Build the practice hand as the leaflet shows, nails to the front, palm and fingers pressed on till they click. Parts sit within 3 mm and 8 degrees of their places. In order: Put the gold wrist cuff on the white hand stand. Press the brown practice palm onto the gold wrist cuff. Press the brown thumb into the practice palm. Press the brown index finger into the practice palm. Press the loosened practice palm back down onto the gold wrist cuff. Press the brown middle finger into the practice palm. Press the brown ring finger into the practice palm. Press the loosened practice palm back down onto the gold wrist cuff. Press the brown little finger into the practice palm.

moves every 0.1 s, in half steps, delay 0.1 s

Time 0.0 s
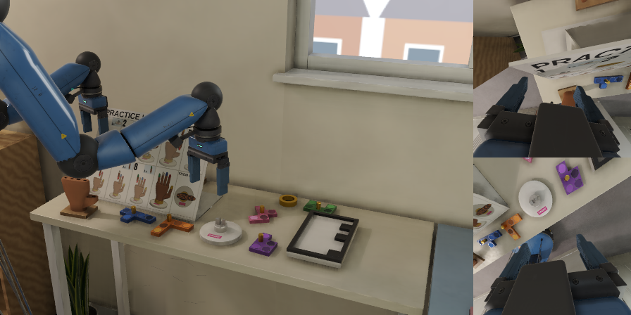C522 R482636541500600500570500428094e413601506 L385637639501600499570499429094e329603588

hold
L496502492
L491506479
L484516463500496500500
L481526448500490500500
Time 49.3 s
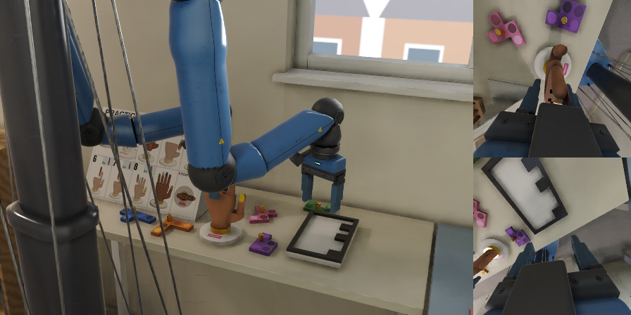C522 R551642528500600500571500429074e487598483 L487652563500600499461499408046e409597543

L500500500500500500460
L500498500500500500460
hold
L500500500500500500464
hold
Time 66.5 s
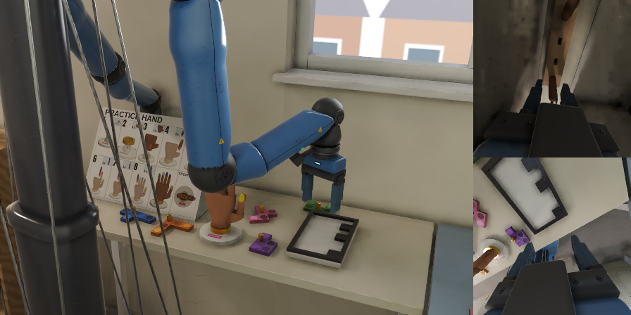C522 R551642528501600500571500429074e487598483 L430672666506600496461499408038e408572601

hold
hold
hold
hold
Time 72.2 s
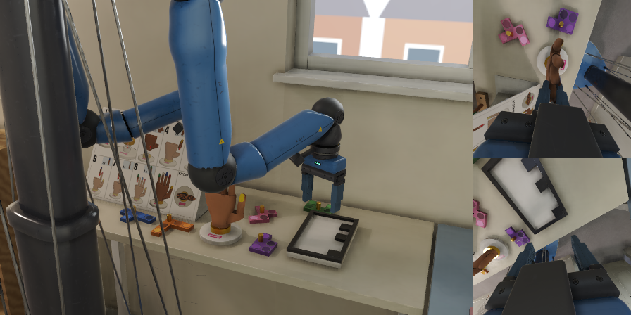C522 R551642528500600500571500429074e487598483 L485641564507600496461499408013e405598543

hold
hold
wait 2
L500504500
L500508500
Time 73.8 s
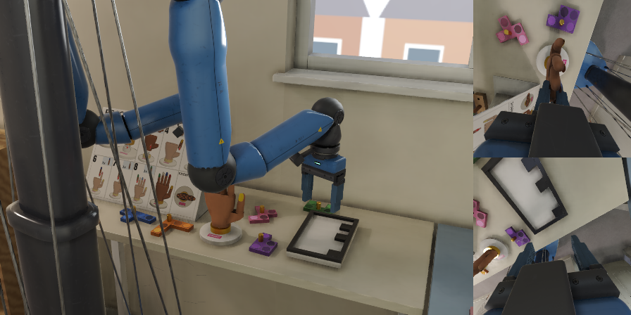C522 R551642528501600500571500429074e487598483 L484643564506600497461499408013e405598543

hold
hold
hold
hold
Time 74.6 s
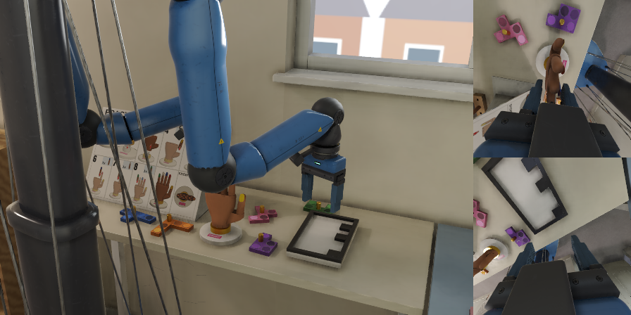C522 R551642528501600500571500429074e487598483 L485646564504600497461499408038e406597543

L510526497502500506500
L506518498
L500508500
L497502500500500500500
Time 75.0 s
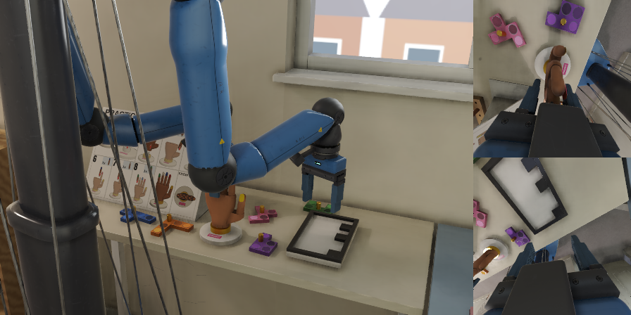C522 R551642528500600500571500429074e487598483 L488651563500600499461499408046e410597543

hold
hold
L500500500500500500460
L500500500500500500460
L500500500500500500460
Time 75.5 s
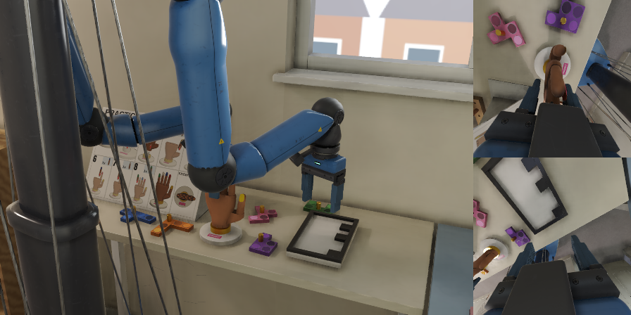C522 R551642528501600500571500429074e487598483 L487651563500600499461499408046e410597543

hold
hold
L500498500500500500467
hold
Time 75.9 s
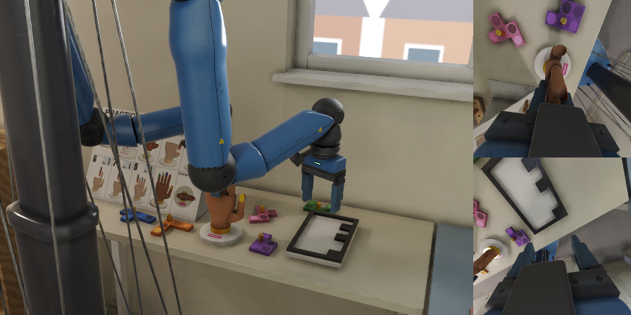C522 R551642528501600500571500429074e487598483 L487652563500600499461499408025e410597543

hold
hold
hold
L499498498500500500521
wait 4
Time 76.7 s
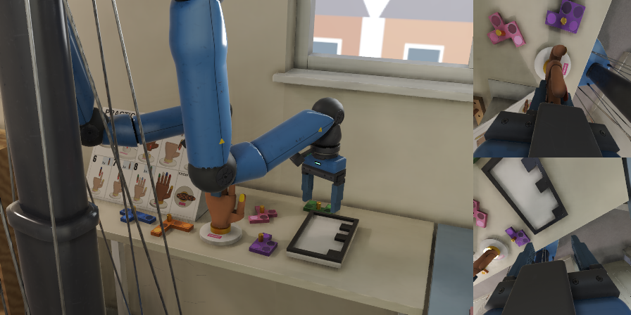C522 R551642528500600500571500429074e487598483 L487651563500600499461499408030e410597543

L500498500
hold
hold
hold
L485494507
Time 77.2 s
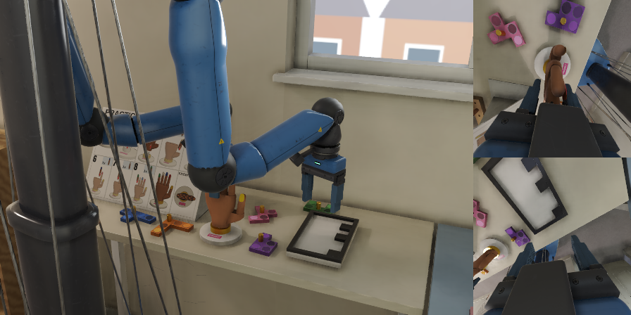C522 R551642528501600500571500429074e487598483 L487651563500600499461499408046e410597543

L470486513
L455480520
L445476524
L451476528
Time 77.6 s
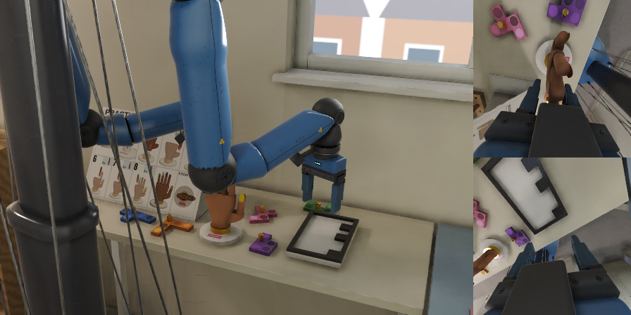C522 R551642528500600500571500429074e487598483 L482648566500600499461499408046e405598543

L467478533
L500482543
L531484557
L551482574500500500500
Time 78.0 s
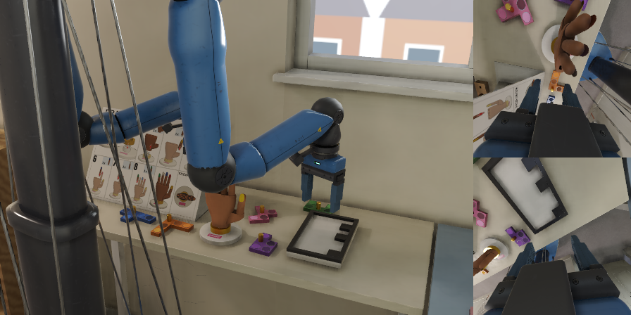C522 R551642528501600500571500429074e487598483 L475644573500600499461499408046e402598543

L560478588500500497492
L560474592
L559474591
L558472592
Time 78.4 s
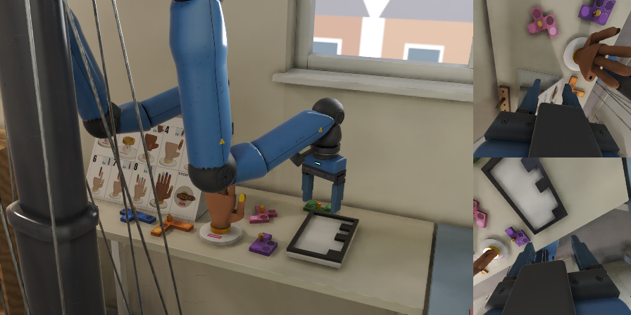C522 R551642528500600500571500429074e487598483 L488639592501600498461499408046e418594553

L554472594500500497500
L535480599
L509490601500500497500
L478504597
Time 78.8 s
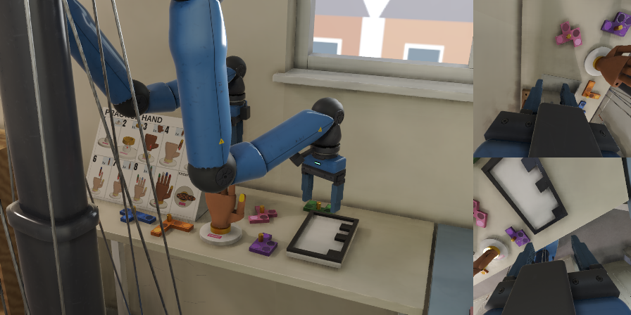C522 R551642528501600500571500429074e487598483 L499634613502600498461499408038e432584568

L450520589500500497500
L429540572
L421556555500498497500
L420562546
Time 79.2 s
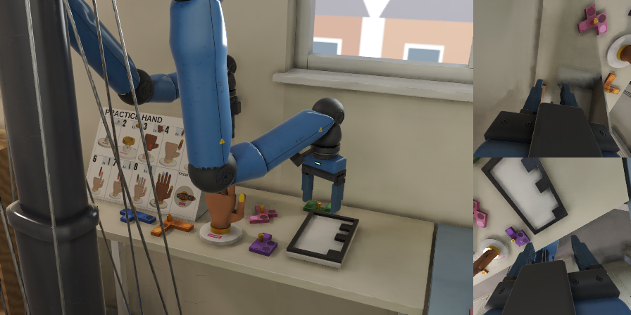C522 R551642528500600500571500429074e487598483 L490638633503600497461499408038e431580577

L418560545
L416554549502500499500
L418548550499500498500
L425540547
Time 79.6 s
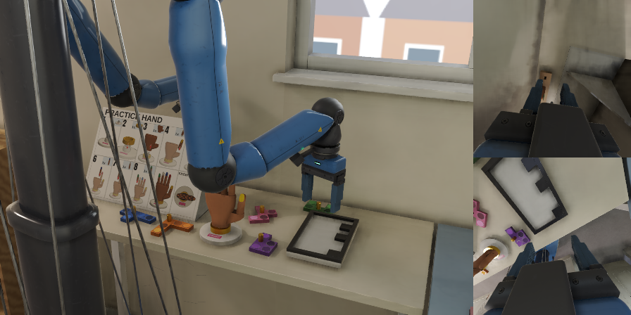C522 R551642528500600500571500429074e487598483 L472652644505600497462499408038e422583580

L437534543502500499500
L459530526
L481524512
L495512504
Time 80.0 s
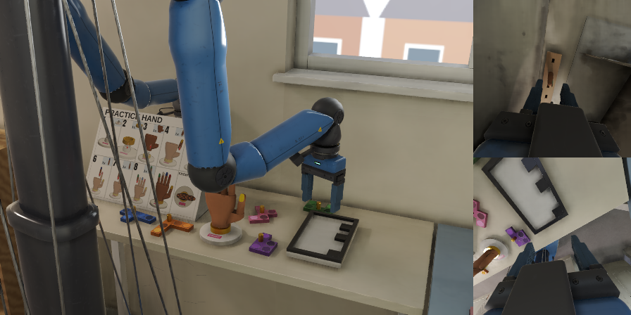C522 R551642528501600500571500429074e487598483 L458660653506600496461499408038e417581586

L498502501
hold
hold
L500510500
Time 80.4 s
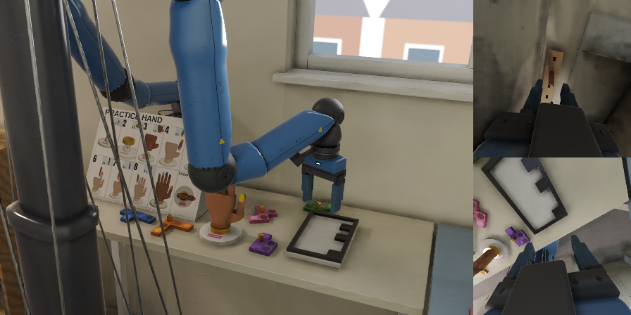C522 R551642528500600500571500429074e487598483 L457662653505600497461499408038e418581587

L501522502
L502534503499502498500
L502542506
L501536504
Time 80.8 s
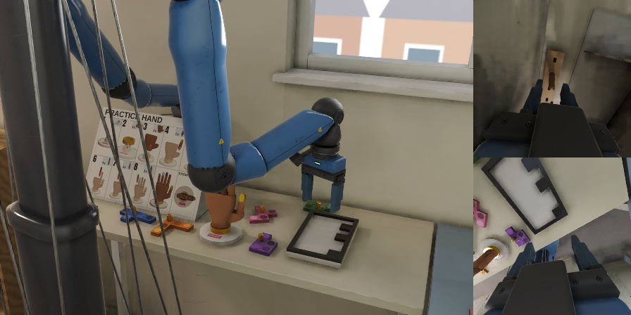C522 R551642528501600500571500429074e487598483 L458667654506600496461499408038e419578590

L500524500
L500512500
hold
hold
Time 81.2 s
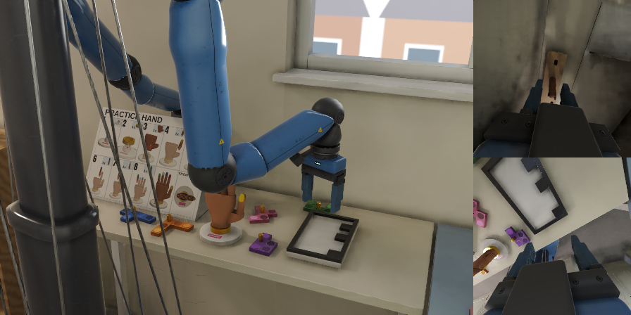C522 R551642528501600500571500429074e487598483 L458673654506600497461499408038e421573595

L499500498
L499500498498500501462
hold
hold
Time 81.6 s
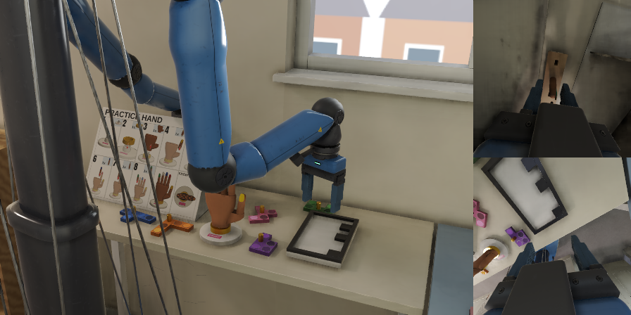C522 R551642528501600500571500429074e487598483 L458673654506600496461499408038e422573595

hold
hold
hold
L500496500
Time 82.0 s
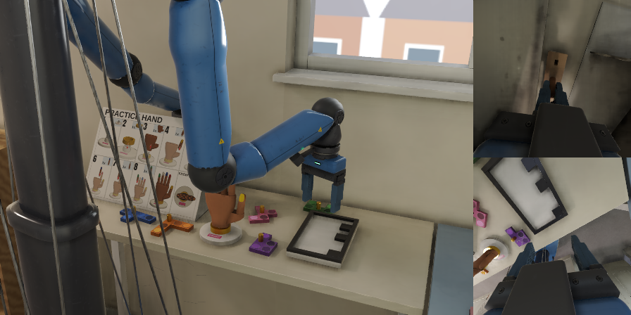C522 R551642528501600500571500429074e487598483 L458673654506600496461499408012e422573595

L500486500
L502474499
L503462498
L508454491
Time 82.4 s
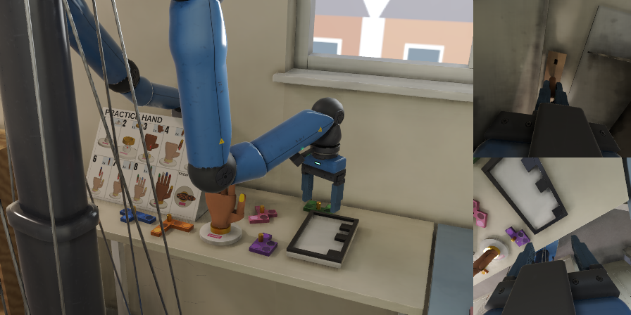C522 R551642528500600500571500429074e487598483 L458669654506600496461499408012e420576592

L529452475
L551452458
L567450446
L576448442
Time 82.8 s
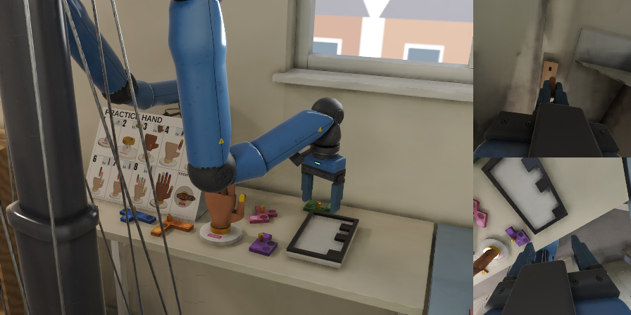C522 R551642528501600500571500429074e487598483 L466658647506600497461499408012e420582584

L583448447
L586450454
L587448459
L587448459
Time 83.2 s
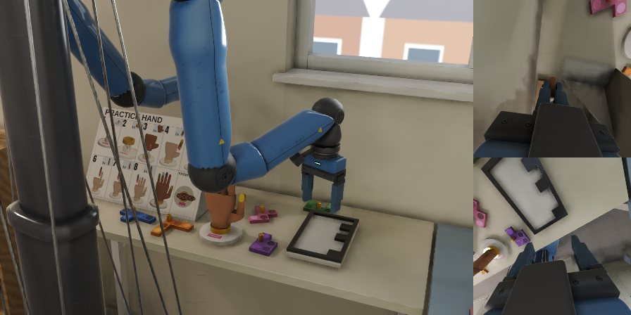C522 R551642528501600500571500429074e487598483 L484646636505600497461499408012e426582578

L582446455
L570448449
L540460437
L505478424
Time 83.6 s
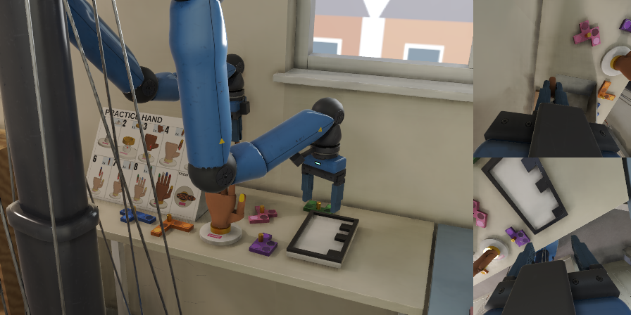C522 R551642528500600500571500429074e487598483 L501635625506600497461499408012e435579576

L472494413
L451504409
L444508404
L450508402
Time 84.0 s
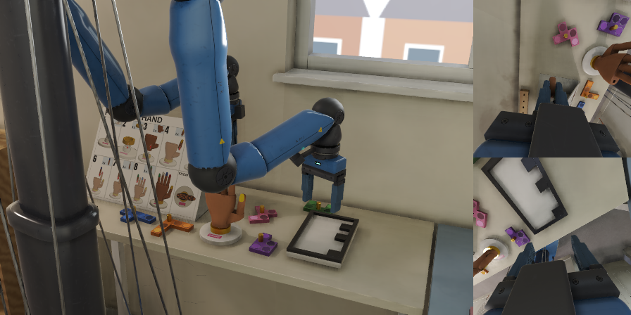C522 R551642528500600500571500429074e487598483 L494633606506600497461499408012e427588564

L459504400
L466502400
L471500399
L472500401
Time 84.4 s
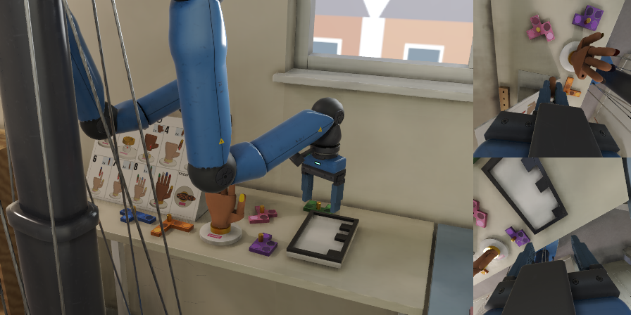C522 R551642528500600500571500429074e487598483 L485634584506600497461499408012e414595551

L476504415
L481508436
L488518461
L495526484
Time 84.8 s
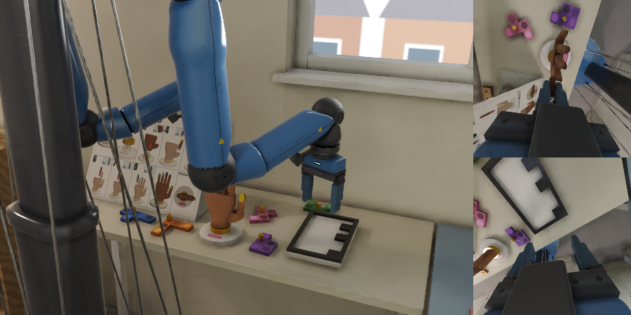C522 R551642528501600500571500429074e487598483 L480635567506600497461499408012e405598543

L499518496
hold
hold
hold
hold
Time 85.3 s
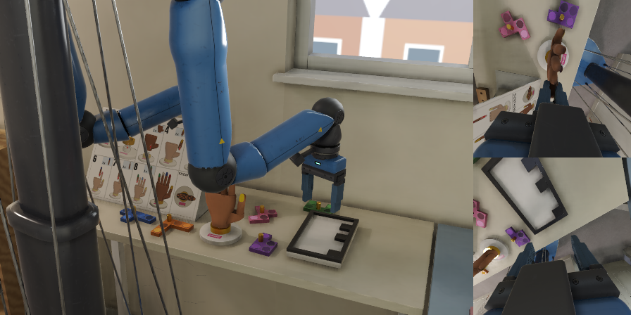C522 R551642528500600500571500429074e487598483 L480638566506600496461499408012e403598542

hold
hold
L498506501502500499500
L497510502503500498500
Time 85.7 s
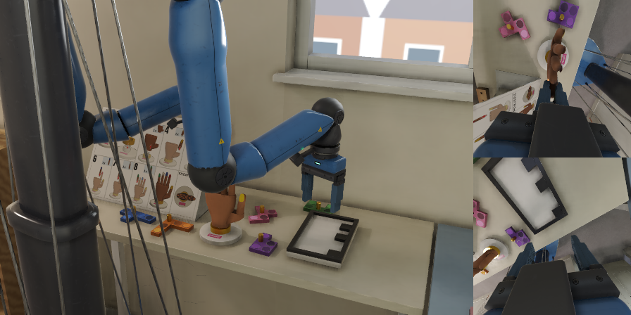C522 R551642528501600500571500429074e487598483 L480638566506600496461499408012e403598542

L498510501503500498500
L500508500
L499508498
L500508497
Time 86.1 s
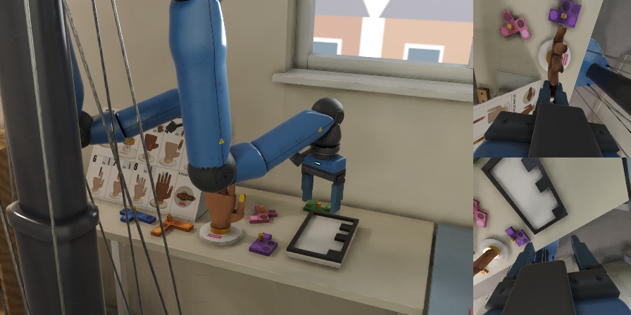C522 R551642528501600500571500429074e487598483 L480640566507600498461501408012e401598542

hold
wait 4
L499504498
L499506498
hold
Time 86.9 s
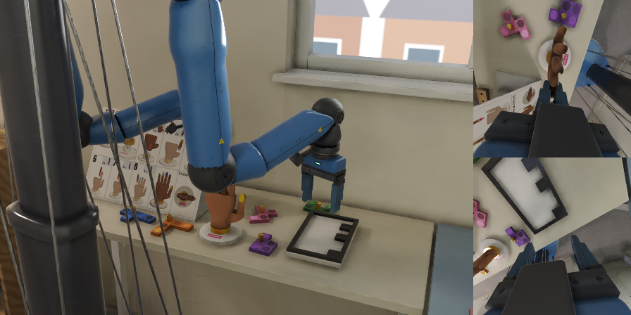C522 R551642528501600500571500429074e487598483 L480641566507600498461501408012e401598542

L500502497
hold
hold
hold
L500504500
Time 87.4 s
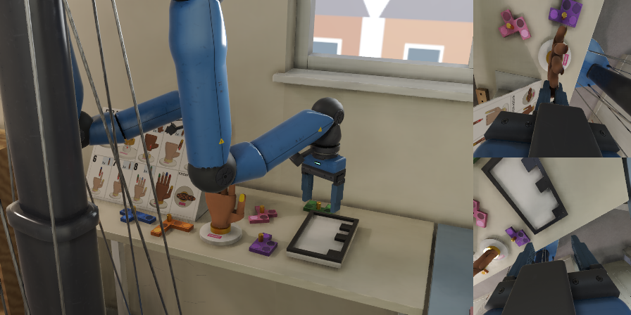C522 R551642528501600500571500429074e487598483 L480642566507600498461501408012e401598542

L500510500
L500512500
L500510500
hold
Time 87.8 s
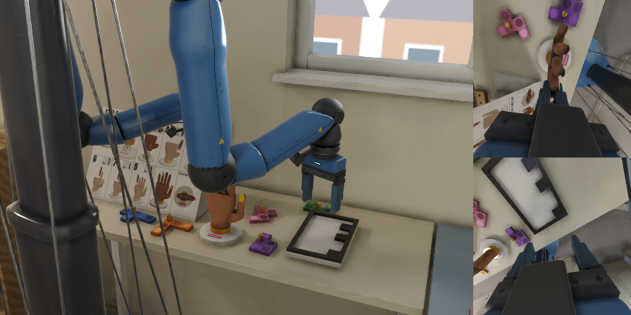C522 R551642528501600500571500429074e487598483 L480644566507600498461501408012e401598542

hold
hold
L501502502
hold
hold
hold
hold
hold
L500504500
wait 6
L500502500500500500526
hold
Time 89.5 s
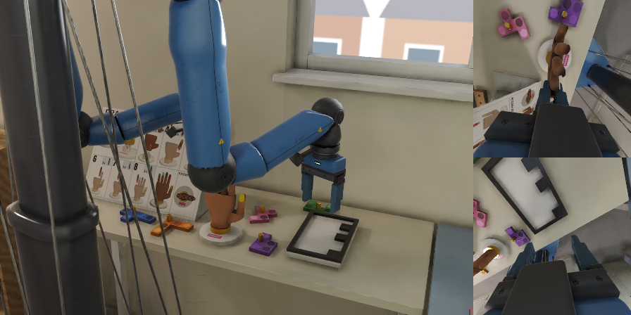C522 R551642528501600500571500429074e487598483 L480644566507600498461501408012e401598542

hold
hold
hold
hold
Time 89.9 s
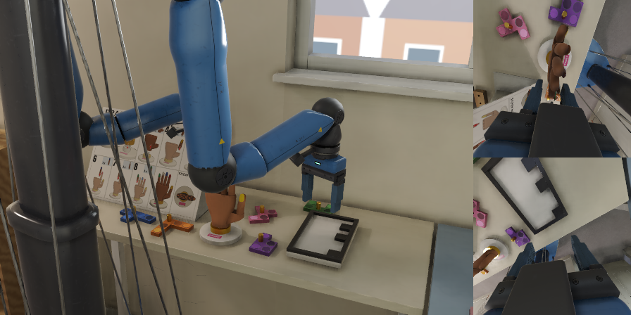C522 R551642528500600500571500429074e487598483 L480644566507600498461501408038e400598542

L488492504
L477484510
L465474517
L453472521500498500500
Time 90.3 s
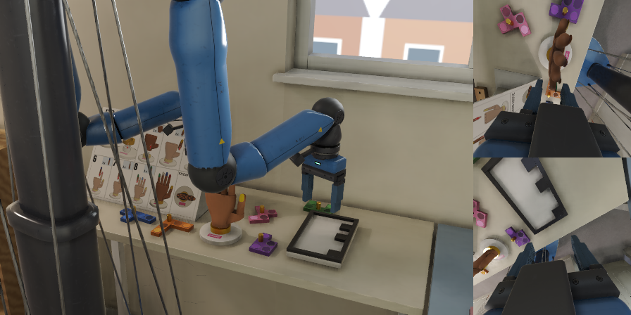C522 R551642528500600500571500429074e487598483 L477642568507600498461501408038e399598541

L437478526498488501500
L422484529498480501500
L423490531498478501500
L433494528500480503500
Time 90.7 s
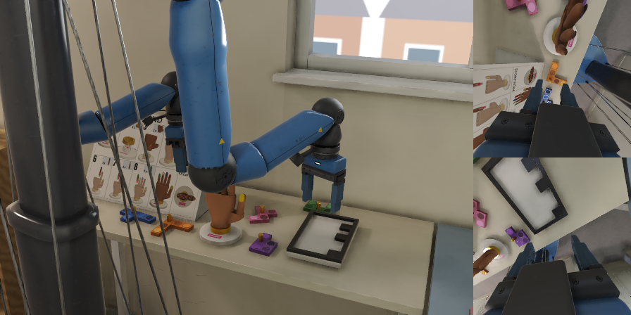C522 R551642528500600500571500429074e487598483 L462637574507600497471500404038e391599538

L451496522501484502500
L469498516500490500500
L485500507
L496500501501498502500
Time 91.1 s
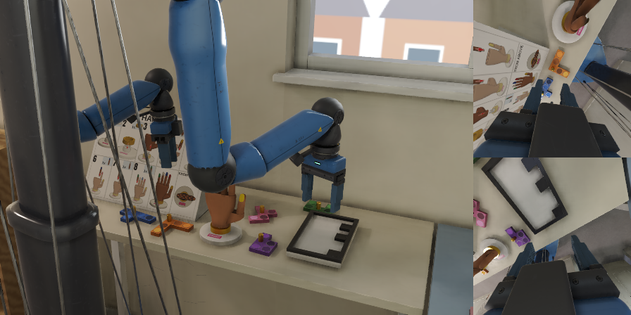C522 R551642528501600500571500429074e487598483 L452636578507600497481499402038e385598534

hold
hold
hold
hold
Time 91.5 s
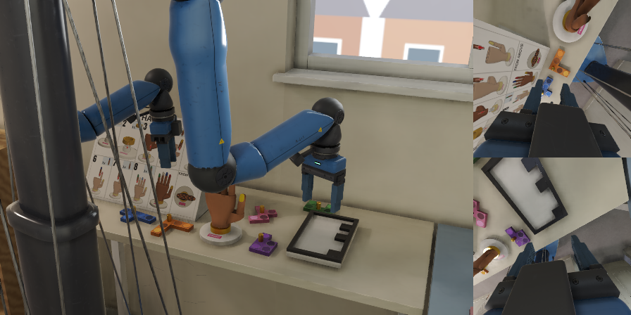C522 R551642528501600500571500429074e487598483 L452636578507600498481499402038e385598534

hold
hold
hold
hold
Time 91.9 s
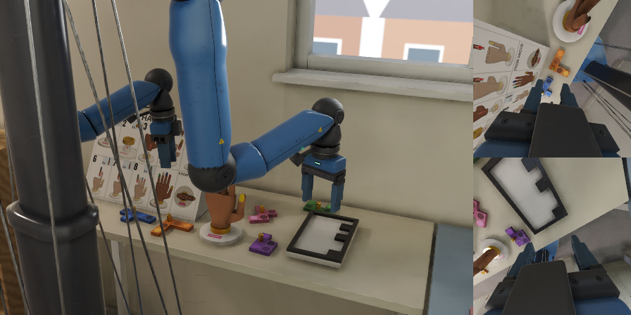C522 R551642528501600500571500429074e487598483 L452636578507600498481499402038e385598534

hold
hold
hold
hold
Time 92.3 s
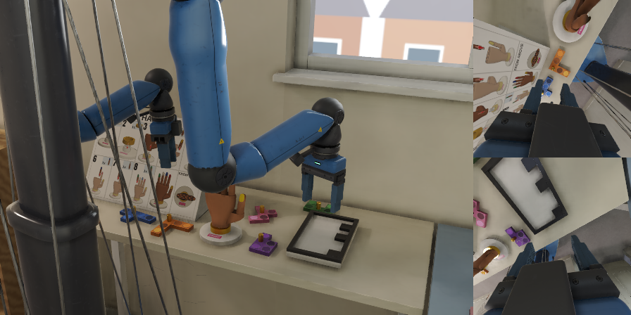C522 R551642528501600500571500429074e487598483 L452636578507600498481499402038e385598534

done
